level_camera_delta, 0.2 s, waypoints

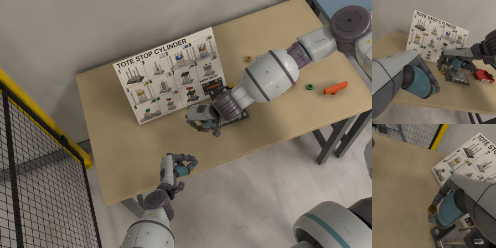R -99 1275 628, 0 100 0, -90 0 45, 8, tips 22 38 153, 24 79 154, 9 54 80. L -130 1206 457, 64 64 42, 55 0 -83, 0, tips 25 -49 153, 25 -64 155, 9 -56 79. Base. Camera 1350, -11 89 45, 99 12 0

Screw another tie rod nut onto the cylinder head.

R515459508500500500492t501510497i501490497m500502498 L500500500500500500500t498488496i501512496m500500500 B500500500
